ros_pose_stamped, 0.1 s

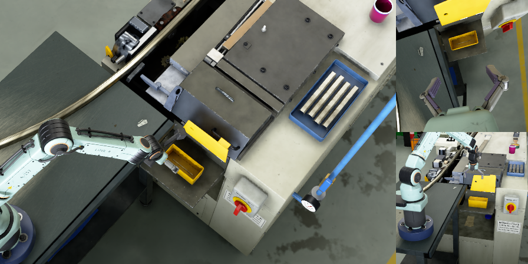R 425 -206 276, 27 0 -96, 0 -100 0, 92. Camera -87 -580 1992, 34 19 -92, 63 -77 8
pose: {position: {x: 0.4247, y: -0.2057, z: 0.2764}, orientation: {x: 0.991, y: -0.002, z: 0.136, w: 0.000}}
gripper: {position: 0.0915}

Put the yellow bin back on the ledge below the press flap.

pose: {position: {x: 0.4210, y: -0.2003, z: 0.2813}, orientation: {x: 0.991, y: -0.002, z: 0.131, w: 0.001}}
